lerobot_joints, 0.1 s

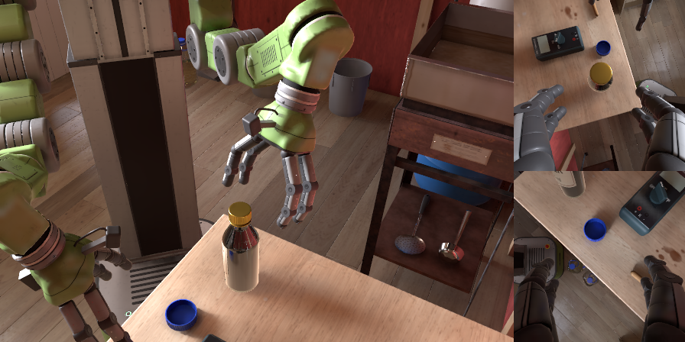R joints -5 43 11 68 139 156 130, 636 -54 68, 2 40 -92, 100 -1 2, 126, tips 18 -74 147, 18 74 147, -18 74 147, -18 -74 147. L joints 10 1 92 34 92 -156 99, 561 185 164, 20 -35 -92, -88 -47 -1, 105, tips 18 61 147, 18 -60 147, -18 -60 147, -18 60 147. Torso joints 661. Camera 1085 40 663, -75 19 -64, 25 97 0
{"right_j1.pos": -4.5, "right_j2.pos": 42.6, "right_j3.pos": 10.7, "right_j4.pos": 68.2, "right_j5.pos": 139.1, "right_j6.pos": 155.9, "right_j7.pos": 130.4, "right_grip.pos": 100, "right_thumb_x.pos": 18.4, "right_thumb_y.pos": -73.8, "right_thumb_z.pos": 146.7, "right_index_x.pos": 18.4, "right_index_y.pos": 73.6, "right_index_z.pos": 146.7, "right_middle_x.pos": -18.4, "right_middle_y.pos": 73.6, "right_middle_z.pos": 146.7, "right_ring_x.pos": -18.4, "right_ring_y.pos": -73.6, "right_ring_z.pos": 146.7, "left_j1.pos": 9.9, "left_j2.pos": 0.6, "left_j3.pos": 92.4, "left_j4.pos": 33.7, "left_j5.pos": 92.1, "left_j6.pos": -156.4, "left_j7.pos": 98.5, "left_grip.pos": 83, "left_thumb_x.pos": 18.3, "left_thumb_y.pos": 60.9, "left_thumb_z.pos": 146.9, "left_index_x.pos": 18.4, "left_index_y.pos": -60.4, "left_index_z.pos": 146.9, "left_middle_x.pos": -18.4, "left_middle_y.pos": -59.9, "left_middle_z.pos": 146.6, "left_ring_x.pos": -18.4, "left_ring_y.pos": 60.3, "left_ring_z.pos": 146.7, "t1.pos": 660.9}

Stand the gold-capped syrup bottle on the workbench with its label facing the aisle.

{"right_j1.pos": -4.5, "right_j2.pos": 43.2, "right_j3.pos": 9.4, "right_j4.pos": 69.0, "right_j5.pos": 139.1, "right_j6.pos": 155.9, "right_j7.pos": 130.4, "right_grip.pos": 100, "right_thumb_x.pos": 18.4, "right_thumb_y.pos": -73.8, "right_thumb_z.pos": 146.7, "right_index_x.pos": 18.4, "right_index_y.pos": 73.6, "right_index_z.pos": 146.7, "right_middle_x.pos": -18.4, "right_middle_y.pos": 73.6, "right_middle_z.pos": 146.7, "right_ring_x.pos": -18.4, "right_ring_y.pos": -73.6, "right_ring_z.pos": 146.7, "left_j1.pos": 11.0, "left_j2.pos": 2.8, "left_j3.pos": 95.3, "left_j4.pos": 30.0, "left_j5.pos": 99.1, "left_j6.pos": -163.4, "left_j7.pos": 104.7, "left_grip.pos": 84, "left_thumb_x.pos": 18.3, "left_thumb_y.pos": 61.1, "left_thumb_z.pos": 146.9, "left_index_x.pos": 18.4, "left_index_y.pos": -60.9, "left_index_z.pos": 146.8, "left_middle_x.pos": -18.4, "left_middle_y.pos": -60.3, "left_middle_z.pos": 146.5, "left_ring_x.pos": -18.4, "left_ring_y.pos": 60.7, "left_ring_z.pos": 146.7, "t1.pos": 661.5}
